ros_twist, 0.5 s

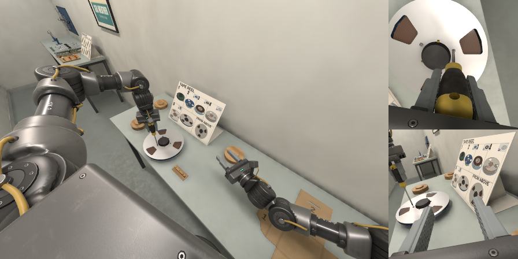R 498 97 211, 50 86 -9, 86 -50 0, 55. L 472 515 192, 0 0 -100, -67 74 0, 33. Base. Head 30 46. Camera 120 40 752, 60 35 -72, 50 -87 0

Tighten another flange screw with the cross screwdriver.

right_twist: {linear: {x: 0.000, y: 0.000, z: 0.000}, angular: {x: 0.00, y: 0.00, z: 0.00}}
right_gripper: {position: 0.055}
left_twist: {linear: {x: 0.001, y: 0.001, z: -0.005}, angular: {x: 0.00, y: 0.00, z: -0.06}}
left_gripper: {position: 0.000}
cmd_vel: {linear: {x: 0.000, y: 0.000}, angular: {z: 0.000}}
head: {pan: 0.00, tilt: 0.00}
